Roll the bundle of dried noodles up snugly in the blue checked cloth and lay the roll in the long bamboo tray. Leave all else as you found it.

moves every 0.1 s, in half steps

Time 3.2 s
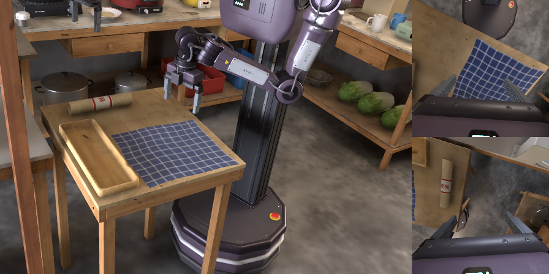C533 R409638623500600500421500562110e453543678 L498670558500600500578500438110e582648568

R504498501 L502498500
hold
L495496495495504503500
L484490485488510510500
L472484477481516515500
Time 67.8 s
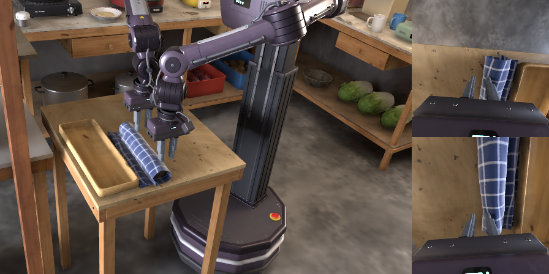C533 R469685539500600500415500448022e449585603 L491685503501600500415501448023e556580513

hold
hold
R502494502497500504500 L502494500497500504500
R500486500495500507500 L502486500495500507500
R500480500494500509500 L502482500494500509500
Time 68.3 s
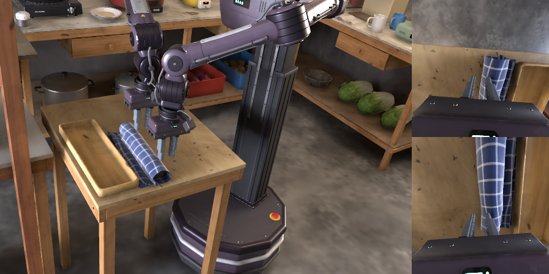C533 R469683539496600497415496448023e448584604 L491683503497600498415497448023e558579511

R502480502495500507500 L502480502496500510500
R504486503 L504486503
hold
hold
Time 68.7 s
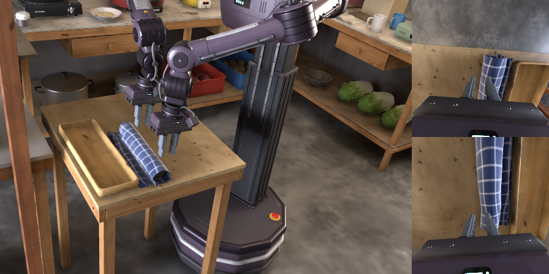C533 R469681539494600496415493448023e447583605 L491681503494600497415493448023e561578509

hold
R498500500497500506540 L500500500497500504540
R496500497494500509540 L496498499494500509540
R494500497492500513540 L493498495491500515540
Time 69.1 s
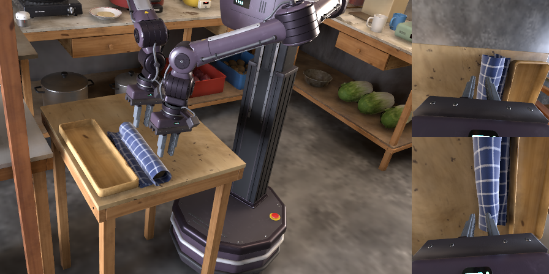C533 R468681538490599493416488448031e447583605 L490681503490599494415488448023e563578508

R491498494491500517540 L491498494489500516540
R489498492491500519532 L489500494489500518540
R489500492489500518500 L487500494489500518534
R491500494491502515500 L491498494491500515500
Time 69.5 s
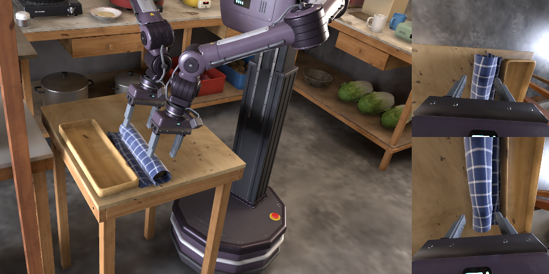C533 R466682537477596485418473450070e448583604 L487682501477596486418473450070e568578505

R494500497494500511500 L494498497494500509500
R498498500 L498498500497500506500
hold
hold
L502498500
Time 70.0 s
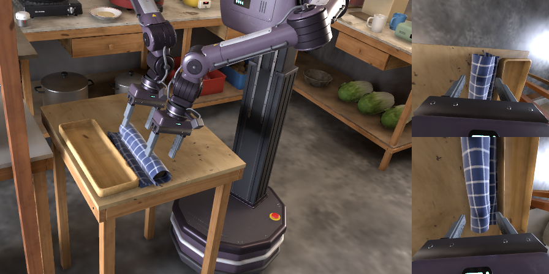C533 R465681536473595484419469450070e448583604 L486681501474595484419469450070e570578505

R500500502 L502500500
R498506502 L500504500
R498512500 L498512500
R496518497 L496518497
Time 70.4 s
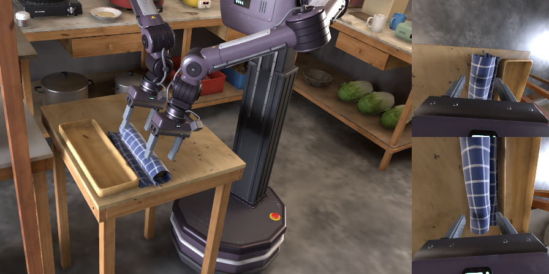C533 R464683536473595484419469450070e448583603 L486684500474595484419469450070e569579505

R494524497 L496522497
R492526499 L496526497
R492526499 L494526497
R492520499 L496520499
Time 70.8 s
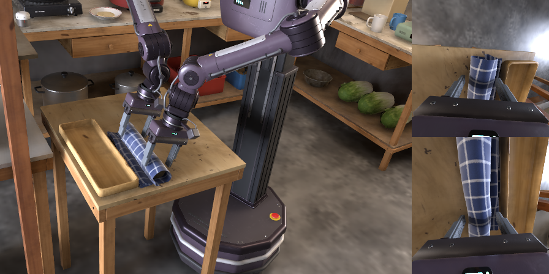C533 R462689535473595484419469450070e449586603 L484689499474595484419469450070e567583506

R496514499 L498514500
R500506500 L500506500500500500500
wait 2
R502498502500500500496 L502498502500500500496
hold
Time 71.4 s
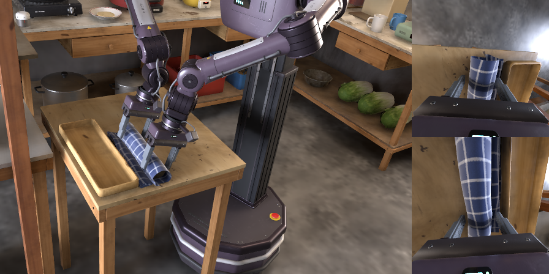C533 R462691535473595484419469450070e449588603 L484691499474595484419469450070e566584507

hold
hold
R502498500500500500496
L502498500500500500496
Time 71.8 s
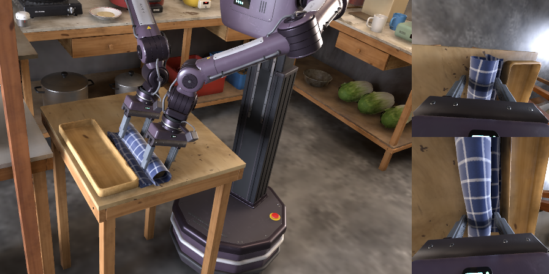C533 R462691535473595484419469450062e449588603 L484691499474595484419469450066e566584507

R502498502500500500496
L502498502500500500496
R502498502500500500496
L502498502500500500496
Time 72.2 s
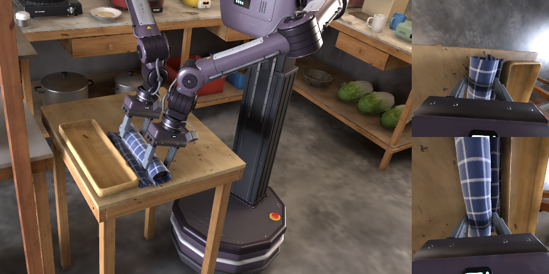C533 R462691535474595484419469450054e449588603 L484691499474595484419470450058e566584507

R502498500498500500496
L502498500500500500496
R500498502500500500496
L502498502500500500496
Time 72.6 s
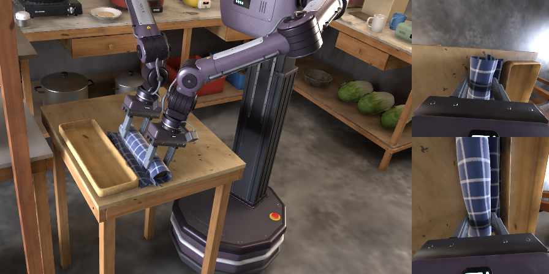C533 R462691535474595483419469450048e449588603 L484691499474595484419470450050e566584507

R502498502500500500496
L502498502500500500496
hold
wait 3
R504498503 L506498503
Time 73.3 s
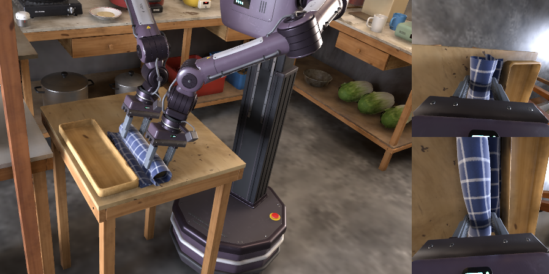C533 R462691535474595484419469450047e449588603 L484691499474595484419470450048e566584507

R509498506 L509498506
R513498508 L515498509
R517498509502502498500 L518498511500500498500
R522498512 L522496512
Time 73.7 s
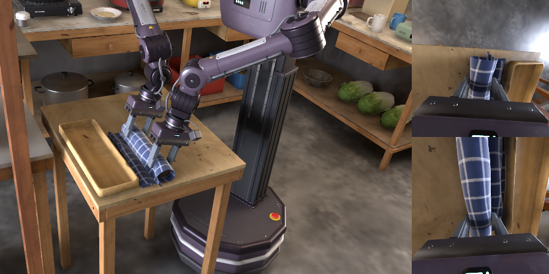C533 R465691537475596485419470450047e449588603 L487691501475596484419470450048e568584506

R524496514500500498500 L526496515501502496500
R526496515501500496500 L528496517
R526498517 L526496517503500496500
R526498517503502494500 L528498517505500495500
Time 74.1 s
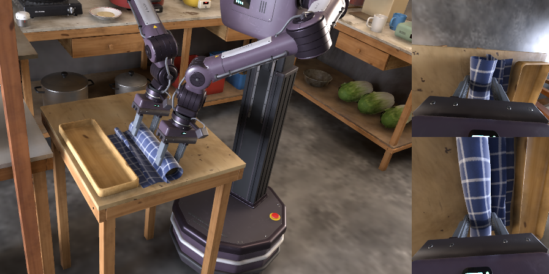C533 R470691540477596486418473450047e449589604 L492690504477596486418473450048e571583505

R526496517506502491500 L528498517506500491500
R528496517506500491500 L529498517506500489500
R528498517506500491500 L527498519506502489500
R528498517506500489500 L528496517506502489500
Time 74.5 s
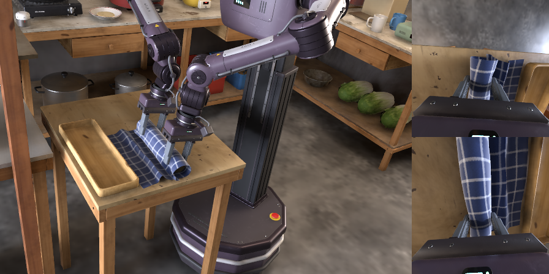C533 R476691543484598490416482448047e449589604 L498690508485598490416482449048e572583504

R528496517506500489500 L529496517506500489500
R526496517506500491500 L529496517506500489500
R526498517506500491500e503498496 L528498517506502489500e494494501
R526498517506502489500 L528498517506502489500
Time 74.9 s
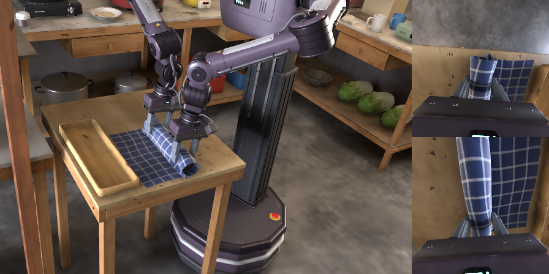C533 R481690546491599494415490448047e449590605 L503690511492600495415490448048e572582504

R526498517508502487500 L528498517508500487500
R526498517508500487500 L528498517509502485500
R526498515509500485500 L526498517509502485500
R526498517509502483500 L526498517509500483500
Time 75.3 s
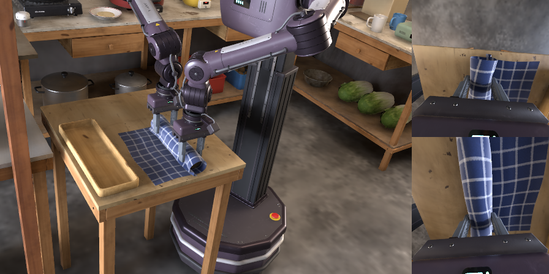C533 R487691550503600502415504448047e449591605 L509690514503600502415504448048e570582505

R526498517509500483500 L525498519509502483500
R524498514509500485500 L525498519509502485500
R524498514509500485500 L524498516509500485500
R524498514509500485500 L524498516511500484500
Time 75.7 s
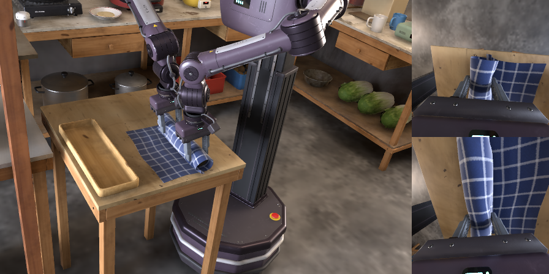C533 R492691553515598509416517448047e449592606 L514690518515598509416518449047e567583506

R522496514509502483500 L522498514511502484500
R520496512509502483500 L520496514509502483500
R520498512511500486500 L520496514509500485500
R520498512509500485500e506494487 L520498514509500485500e471496517
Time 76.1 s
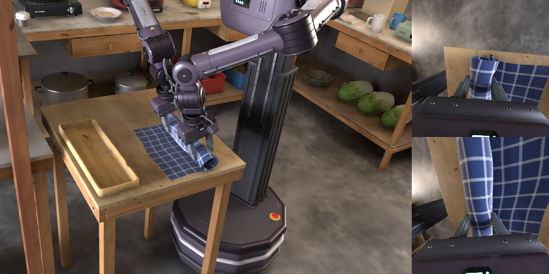C533 R497690556527595516419531450047e449594606 L519690520527595516419531450047e563584509

R520498512509500485500e505486485 L520498512509500483500e464490522
R517498509509500485496 L518496511509500483506
R517498509509500483500 L516496511511500486500
R515498509509502485500 L514498511508502487500
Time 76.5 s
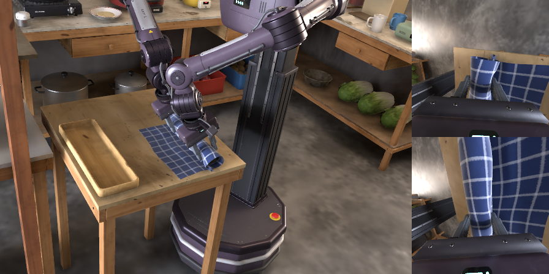C533 R500690558538590523424544453046e450593604 L522690522538590523423544453046e557583512

R513498508506502489500 L515498509506502489500e472504523
R509498506503500492500 L511498508506500491500
R508498503503500494500 L507498505505500495500e479498517
L506498503
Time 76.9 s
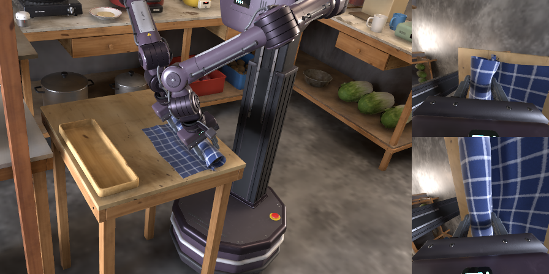C533 R502690559543587526426550454046e451594603 L524690523543587526426550455046e552584516

R502498500
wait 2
L504500503
R502500502 L504502503
hold
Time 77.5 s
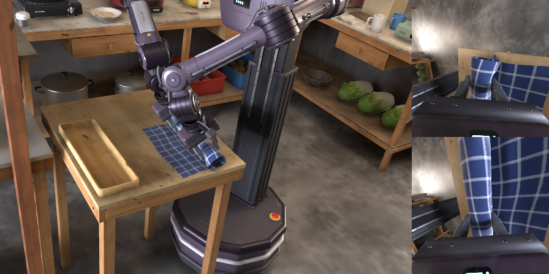C533 R502690559543587526426550455046e451595603 L524690523543587526426550455046e552583516

hold
L504500503500500500515
L504500503500500500512
hold
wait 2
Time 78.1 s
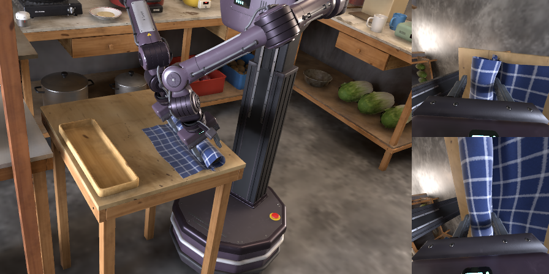C533 R502690559543587525426550455046e451595603 L524690524543587526426550455060e552583516

hold
L502498500
L500494500
L496488499
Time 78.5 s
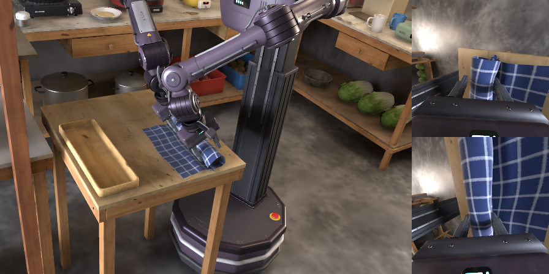C533 R502690559543587526426550455046e451595603 L523689523543587526426550455058e552583516

L494480497498500502500
L494474497497500504500
L496472497497500506500
L496474497497500508500
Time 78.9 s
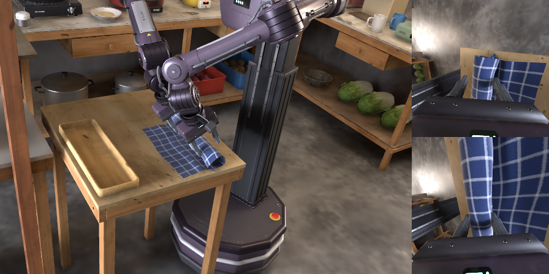C533 R502690559543587526426550455046e451595603 L522684522540588524425547454058e554580514

L496478497497500506500
L500484498497500504500
L500492500
hold
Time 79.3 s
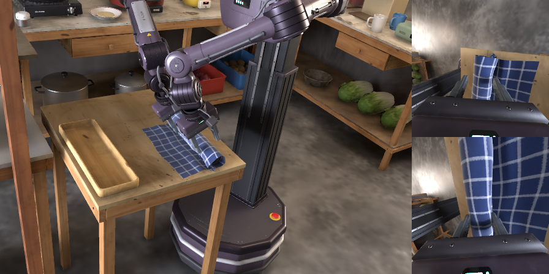C533 R502690559543587526426550455046e451595603 L521682522538590523423544453058e556577512

hold
hold
L506494503500500502496
L507492505
L511490506497500504500
